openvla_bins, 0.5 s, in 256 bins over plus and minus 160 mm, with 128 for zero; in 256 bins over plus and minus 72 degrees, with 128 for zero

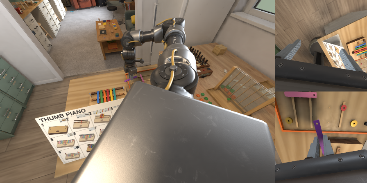R -50 -105 801, 0 62 79, 51 67 -53, 13. L -568 88 207, 0 62 79, 41 -72 56, 110. Head -66 52. Camera 1467, 0 -62 -79

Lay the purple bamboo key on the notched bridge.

104 143 116 128 106 100 0 128 128 128 128 128 128 255 128 128
